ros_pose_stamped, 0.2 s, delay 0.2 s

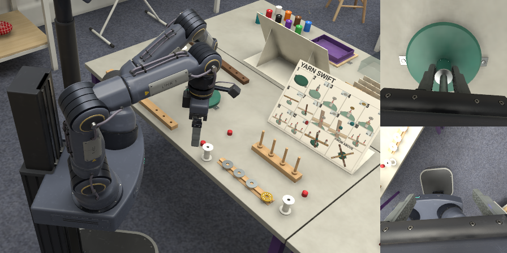R 355 -127 439, 0 0 -100, 0 -100 0, 110. L 363 584 58, 0 0 -100, -66 75 0, 31. Base. Camera 357 -1062 1260, -2 75 -66, 99 8 7
right_pose: {position: {x: 0.3552, y: -0.1268, z: 0.4385}, orientation: {x: 1.000, y: 0.000, z: -0.001, w: 0.000}}
right_gripper: {position: 0.1100}
left_pose: {position: {x: 0.3627, y: 0.5838, z: 0.0576}, orientation: {x: -0.351, y: 0.936, z: 0.000, w: 0.002}}
left_gripper: {position: 0.0312}
base: {forward: 0.0000, left: 0.0000, turn_left: 0.000}

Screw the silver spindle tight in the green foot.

left_pose: {position: {x: 0.3626, y: 0.5837, z: 0.0574}, orientation: {x: 0.096, y: 0.995, z: -0.002, w: 0.001}}
left_gripper: {position: 0.0003}
